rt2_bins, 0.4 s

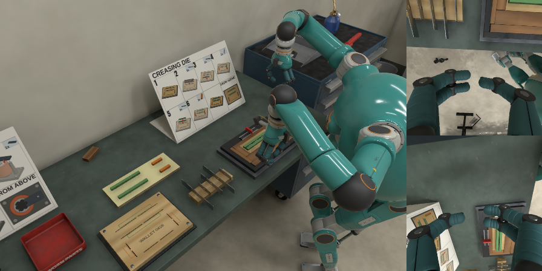R 381 -163 161, 0 0 -100, -76 65 0, 29, tips 0 -24 130, 12 23 130, -12 22 130. L 397 291 167, 0 0 -100, -61 -79 0, 13, tips 0 16 129, 12 -14 130, -12 -14 130. Base. Camera 478 1067 921, 13 -74 -66, -98 -17 -1

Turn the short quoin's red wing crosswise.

1 128 128 128 128 128 128 197 128 128 128 128 128 128 128 128 128 128 128 128 128 128 128 229 128 128 128 128 128 128 128 128 128 128 128 128
